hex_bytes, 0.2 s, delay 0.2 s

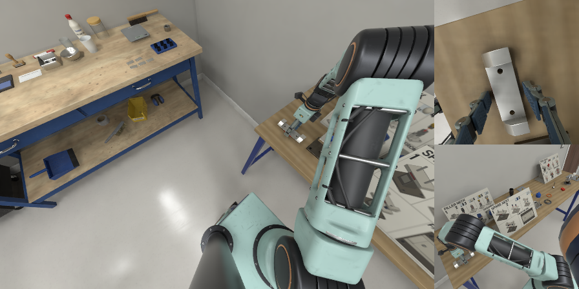R 396 645 416, 0 100 -1, 79 0 61, 61. Base. Head 49 63. Camera 670, 0 89 45, 100 0 0

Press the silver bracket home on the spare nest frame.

8008008008008008008F9800800800800800
